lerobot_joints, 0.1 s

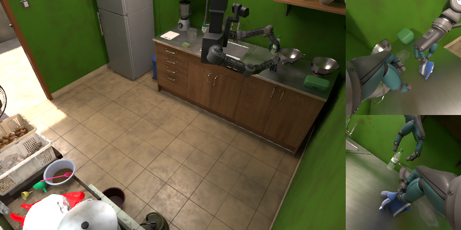R joints 69 1 -78 57 103 -29 -41, 621 222 322, 15 45 -88, 27 84 48, 0, tips 15 32 125, 23 45 124, 6 47 125, -10 41 65. L joints 43 53 -24 104 62 -83 7, 582 322 412, 0 1 -100, -93 36 0, 44, tips 15 -17 124, 21 -76 126, 4 -76 125, -13 -77 122. Torso joints 384. Base. Camera 203 -2080 1575, -20 70 -69, 96 28 0
{"right_j1.pos": 69.1, "right_j2.pos": 1.1, "right_j3.pos": -77.6, "right_j4.pos": 56.5, "right_j5.pos": 102.8, "right_j6.pos": -28.7, "right_j7.pos": -41.1, "right_grip.pos": 0, "right_thumb_x.pos": 15.1, "right_thumb_y.pos": 31.7, "right_thumb_z.pos": 125.2, "right_index_x.pos": 23.3, "right_index_y.pos": 45.2, "right_index_z.pos": 123.9, "right_middle_x.pos": 6.4, "right_middle_y.pos": 46.7, "right_middle_z.pos": 125.4, "right_ring_x.pos": -10.1, "right_ring_y.pos": 40.7, "right_ring_z.pos": 64.8, "left_j1.pos": 43.2, "left_j2.pos": 52.6, "left_j3.pos": -23.7, "left_j4.pos": 103.8, "left_j5.pos": 61.7, "left_j6.pos": -82.6, "left_j7.pos": 7.1, "left_grip.pos": 46, "left_thumb_x.pos": 15.0, "left_thumb_y.pos": -16.9, "left_thumb_z.pos": 124.4, "left_index_x.pos": 20.8, "left_index_y.pos": -76.3, "left_index_z.pos": 125.5, "left_middle_x.pos": 4.2, "left_middle_y.pos": -76.5, "left_middle_z.pos": 125.0, "left_ring_x.pos": -12.5, "left_ring_y.pos": -76.9, "left_ring_z.pos": 121.6, "t1.pos": 384.1, "forward.pos": 0.0, "left.pos": 0.0, "turn_left.pos": 0.0}

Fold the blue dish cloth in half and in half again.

{"right_j1.pos": 63.1, "right_j2.pos": 5.9, "right_j3.pos": -74.2, "right_j4.pos": 61.7, "right_j5.pos": 104.3, "right_j6.pos": -26.5, "right_j7.pos": -47.7, "right_grip.pos": 0, "right_thumb_x.pos": 15.6, "right_thumb_y.pos": 36.1, "right_thumb_z.pos": 124.0, "right_index_x.pos": 23.5, "right_index_y.pos": 45.8, "right_index_z.pos": 123.9, "right_middle_x.pos": 6.0, "right_middle_y.pos": 45.3, "right_middle_z.pos": 124.2, "right_ring_x.pos": -10.1, "right_ring_y.pos": 40.7, "right_ring_z.pos": 64.9, "left_j1.pos": 43.2, "left_j2.pos": 52.6, "left_j3.pos": -23.7, "left_j4.pos": 103.8, "left_j5.pos": 61.7, "left_j6.pos": -82.6, "left_j7.pos": 7.1, "left_grip.pos": 46, "left_thumb_x.pos": 14.8, "left_thumb_y.pos": -17.2, "left_thumb_z.pos": 124.4, "left_index_x.pos": 20.8, "left_index_y.pos": -76.3, "left_index_z.pos": 125.5, "left_middle_x.pos": 4.1, "left_middle_y.pos": -76.4, "left_middle_z.pos": 125.3, "left_ring_x.pos": -13.2, "left_ring_y.pos": -76.6, "left_ring_z.pos": 122.3, "t1.pos": 384.1, "forward.pos": 0.0, "left.pos": -0.1, "turn_left.pos": 0.0}
